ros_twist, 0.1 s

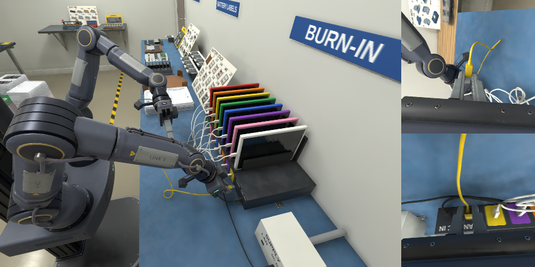R 620 -241 41, 58 0 -82, 1 100 0, 13. L 455 -94 184, 7 -86 -50, -4 50 -87, 11. Base. Camera 432 -585 607, 20 74 -64, 97 -24 1

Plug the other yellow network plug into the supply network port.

right_twist: {linear: {x: 0.005, y: 0.004, z: -0.029}, angular: {x: 0.00, y: 0.00, z: 0.00}}
right_gripper: {position: 0.008}
left_twist: {linear: {x: 0.000, y: 0.000, z: 0.000}, angular: {x: 0.00, y: 0.00, z: 0.00}}
left_gripper: {position: 0.008}
cmd_vel: {linear: {x: 0.000, y: 0.000}, angular: {z: 0.00}}
